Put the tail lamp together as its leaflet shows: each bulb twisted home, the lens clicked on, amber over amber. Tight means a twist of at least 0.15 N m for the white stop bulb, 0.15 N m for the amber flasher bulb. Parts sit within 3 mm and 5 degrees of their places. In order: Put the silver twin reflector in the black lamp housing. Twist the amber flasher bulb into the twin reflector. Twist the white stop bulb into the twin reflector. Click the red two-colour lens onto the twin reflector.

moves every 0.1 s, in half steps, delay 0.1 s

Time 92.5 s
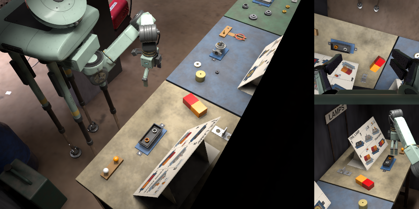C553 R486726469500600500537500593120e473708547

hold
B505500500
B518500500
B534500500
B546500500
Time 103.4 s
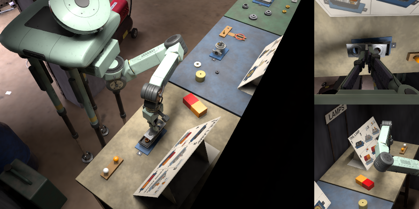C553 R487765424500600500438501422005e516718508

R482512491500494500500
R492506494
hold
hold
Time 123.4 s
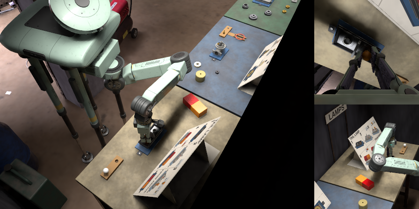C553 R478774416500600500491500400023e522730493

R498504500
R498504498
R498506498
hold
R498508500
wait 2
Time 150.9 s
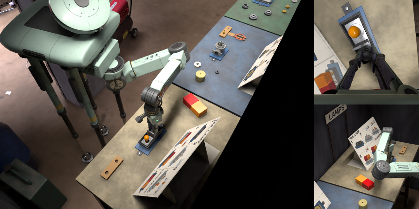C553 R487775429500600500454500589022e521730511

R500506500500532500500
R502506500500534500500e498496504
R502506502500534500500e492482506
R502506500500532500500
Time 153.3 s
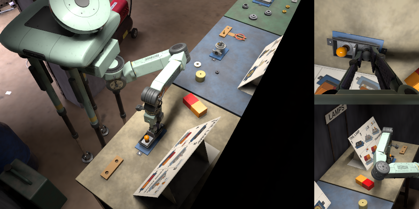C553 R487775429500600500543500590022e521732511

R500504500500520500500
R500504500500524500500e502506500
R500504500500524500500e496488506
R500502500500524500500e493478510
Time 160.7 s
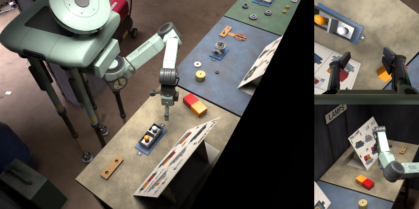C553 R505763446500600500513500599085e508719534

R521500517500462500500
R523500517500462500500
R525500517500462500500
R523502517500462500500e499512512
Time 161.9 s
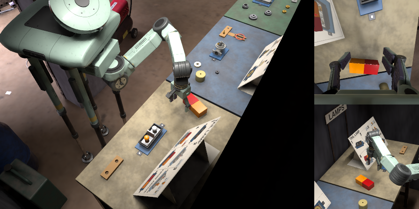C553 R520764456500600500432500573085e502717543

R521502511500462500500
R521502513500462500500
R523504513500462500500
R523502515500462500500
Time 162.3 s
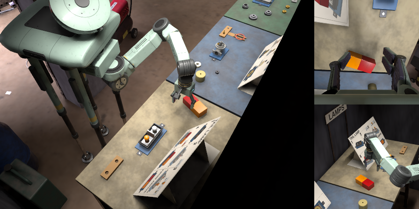C553 R525764459500600500413500550085e501718545

R521500515500464498500e496504508
R521502515500464498500e506520508
R521504513500462500500e502512506
R519504513500462500500
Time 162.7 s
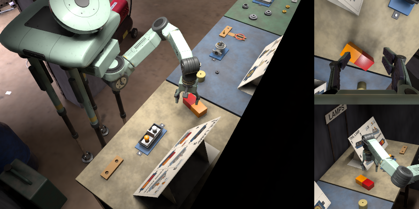C553 R529765462500600500403500523085e501719546

R517502513500462500500
R517502513500462500500
R517504511500462500500e500506504
R517506511500462500500e508522506
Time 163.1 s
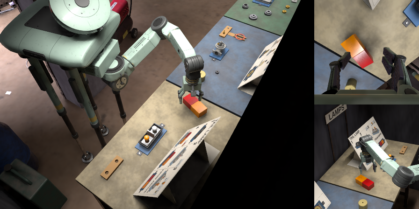C553 R533765465500600500400500494085e499718547

R517508513500464500500e504514506
R517516515502462500500e496502506
R517524515500462500500
R517528513500464498500
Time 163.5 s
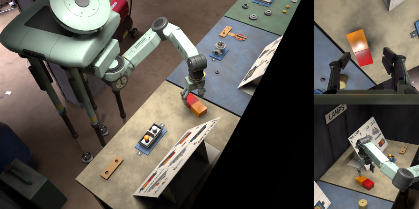C553 R537768468500600500406500465085e499720549

R515528511500470498500
R508522510500476500500
R506514506500484500500
R502506502500492500500
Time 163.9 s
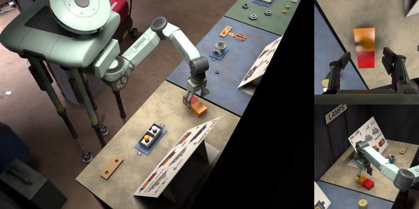C553 R540773470500600500417500444085e498721550

hold
hold
hold
R500512500500500500493
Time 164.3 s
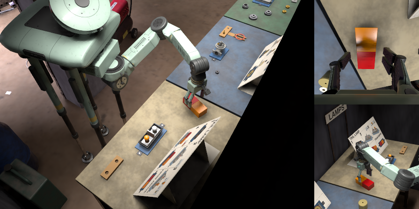C553 R540774471500600500419500441085e498721550

R502524500
R502530500
R500528498
R498524500
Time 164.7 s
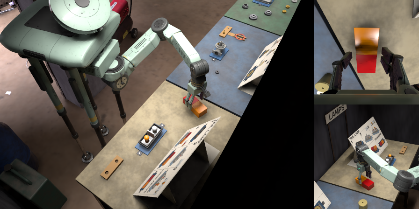C553 R541779471500600500419500441078e499723551

R498520500
R500516500
R500514498
R500510498
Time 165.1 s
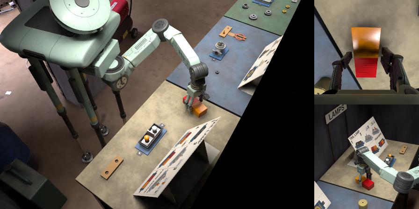C553 R540784470500600500419500441078e499725551

R500506500
hold
hold
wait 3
R502502502500502500488
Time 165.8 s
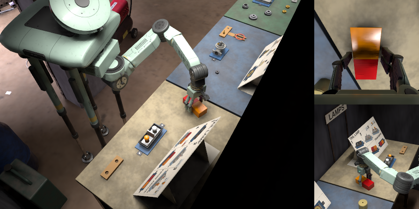C553 R540785470500600500419500441078e500725551

R502502504
hold
hold
hold
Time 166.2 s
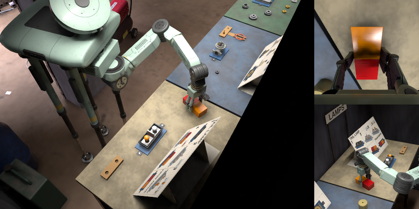C553 R541785471500600500419500442066e500725551

R500502500500500500479
hold
R500500500
hold
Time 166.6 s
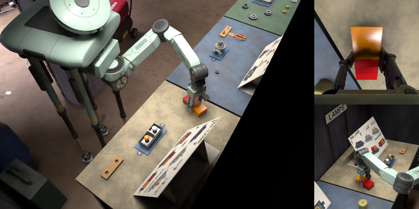C553 R541785471500600500419500442057e500726551

hold
hold
hold
hold
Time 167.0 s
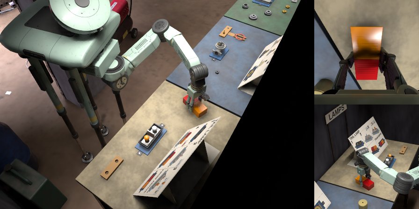C553 R541785471500600500419500442057e500726551

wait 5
R500496500
R500492500
R500484502
R500480502
R498478498500502500500
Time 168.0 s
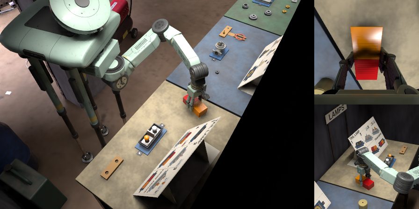C553 R541783471500600500419500442057e499725551

R494476492500504500500
R491464488500506500500
R487454487500510500500
R479448481500516500500
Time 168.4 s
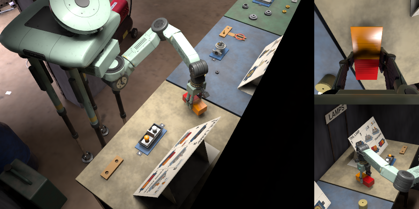C553 R540777470500600500417500444057e499722550

R469450474500522500500
R458460466502528500500
R448470459500532502500
R446480457500534502500
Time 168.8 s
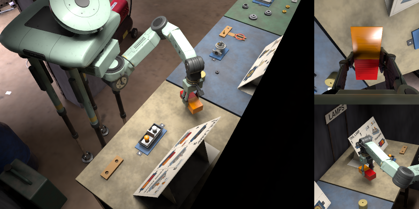C553 R533767464501600500409501459057e499718547

R448484455500534500500
R448484455500536500500
R448484457500536502500
R452488458500534502500
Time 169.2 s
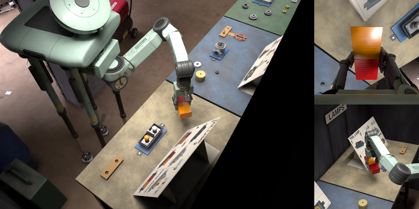C553 R521762454501600500401501484057e503716541

R450492456500534500500
R448494455500534500500
R446494453498536500500
R444496455498534502500
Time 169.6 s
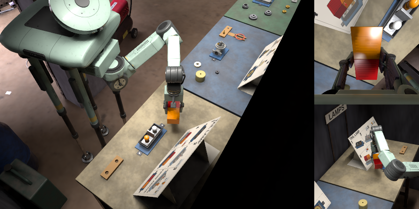C553 R510760444501600501401500510057e507715533

R442498457500532502500
R440498455500530500500e531516440
R440500455500530500500e535524434
R444502455500530502500e525512437
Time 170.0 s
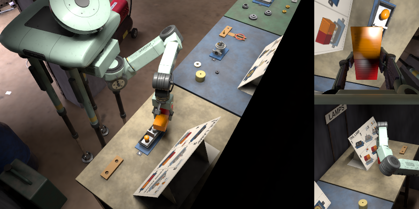C553 R497759434500600500406500535057e512716522

R446502457500528502500
R452508462498522500500
R466516470498516500500
R481518481500510502500
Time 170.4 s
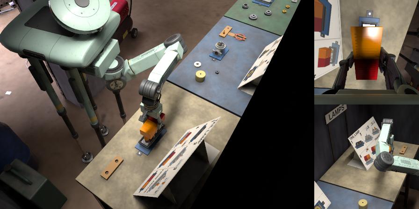C553 R485761425500600500415500553057e516716508

R492518490
R498518496
R502516500
R502516500
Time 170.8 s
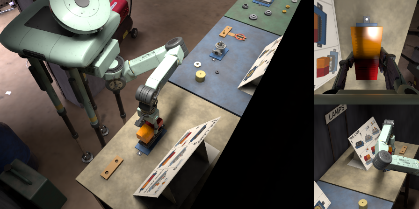C553 R482765422499600501418499557057e517718505

R500516500
R498516500
R500516500
R500514500
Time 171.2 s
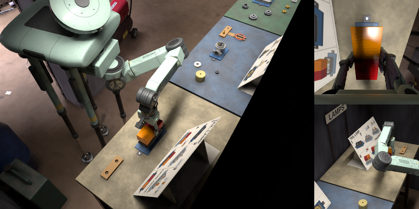C553 R482768422500600500418499557057e517719505

R500512500
R500510500
R500508500
R500506500
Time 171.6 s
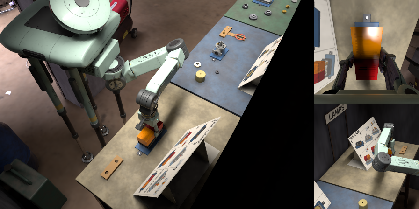C553 R482771422500600500418499557057e518720505

R500506500
hold
hold
hold
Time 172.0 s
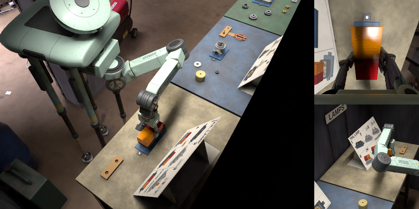C553 R482772422499600500418499557057e518721505

hold
hold
R500502502498502498500
R502502502
R502502500500502500500
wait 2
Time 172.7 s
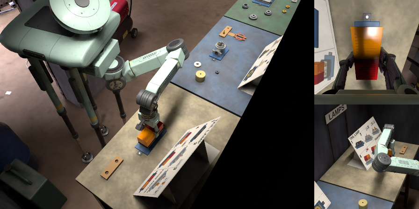C553 R483773422500600500419500558057e518721505

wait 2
R500500502
hold
R500502500
R500504500
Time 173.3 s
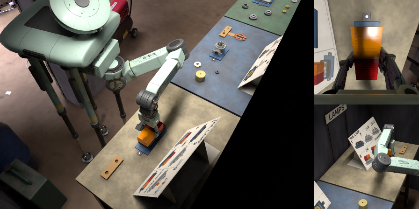C553 R483773423500600500419500558057e518721505

hold
R500504500
hold
R500502500
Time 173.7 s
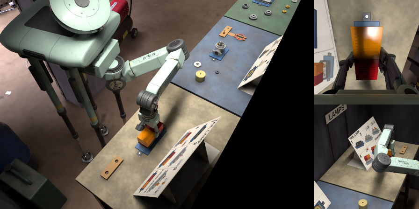C553 R483774423500600500419500558057e518721505

R500502500
R500502500
R500502500
R500502500
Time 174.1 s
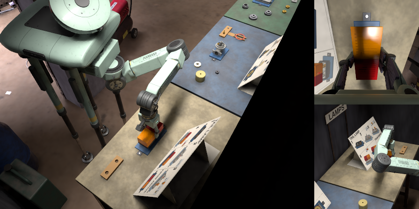C553 R483774423500600500419500558057e518722505

R500502500
hold
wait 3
R500502500
R500504500
